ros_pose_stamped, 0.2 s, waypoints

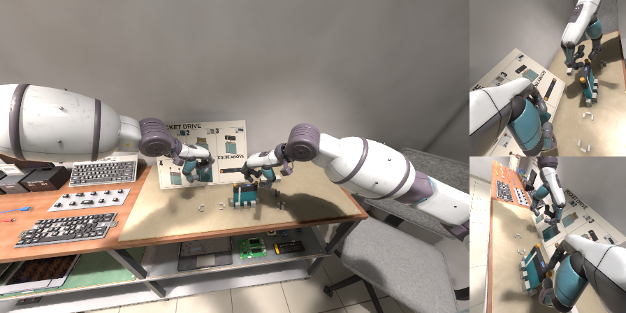R 590 -213 131, 0 0 -100, 78 62 0, 11, tips 24 36 134, 26 80 136, 9 54 93. L 676 -9 145, 0 0 -100, -60 80 0, 13, tips 24 -34 133, 26 -82 135, 9 -54 93. Camera 204 -22 587, 77 -21 -61, -26 -97 0
right_pose: {position: {x: 0.5895, y: -0.2135, z: 0.1313}, orientation: {x: -0.434, y: -0.901, z: 0.000, w: 0.001}}
right_gripper: {position: 0.0108}
right_thumb: {thumb_x: 0.0245, thumb_y: 0.0359, thumb_z: 0.1336}
right_index: {index_x: 0.0259, index_y: 0.0800, index_z: 0.1357}
right_middle: {middle_x: 0.0089, middle_y: 0.0543, middle_z: 0.0926}
left_pose: {position: {x: 0.6755, y: -0.0094, z: 0.1446}, orientation: {x: 0.316, y: -0.949, z: 0.000, w: 0.001}}
left_gripper: {position: 0.0132}
left_thumb: {thumb_x: 0.0242, thumb_y: -0.0344, thumb_z: 0.1334}
left_index: {index_x: 0.0258, index_y: -0.0816, index_z: 0.1348}
left_middle: {middle_x: 0.0088, middle_y: -0.0543, middle_z: 0.0927}

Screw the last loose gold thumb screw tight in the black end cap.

right_pose: {position: {x: 0.5905, y: -0.2129, z: 0.1314}, orientation: {x: -0.312, y: -0.950, z: 0.000, w: 0.001}}
right_gripper: {position: 0.0060}
right_thumb: {thumb_x: 0.0245, thumb_y: 0.0399, thumb_z: 0.1316}
right_index: {index_x: 0.0269, index_y: 0.0750, index_z: 0.1337}
right_middle: {middle_x: 0.0089, middle_y: 0.0543, middle_z: 0.0906}
left_pose: {position: {x: 0.6756, y: -0.0102, z: 0.1444}, orientation: {x: 0.316, y: -0.949, z: 0.000, w: 0.001}}
left_gripper: {position: 0.0139}
left_index: {index_x: 0.0258, index_y: -0.0823, index_z: 0.1346}
left_middle: {middle_x: 0.0088, middle_y: -0.0547, middle_z: 0.0917}
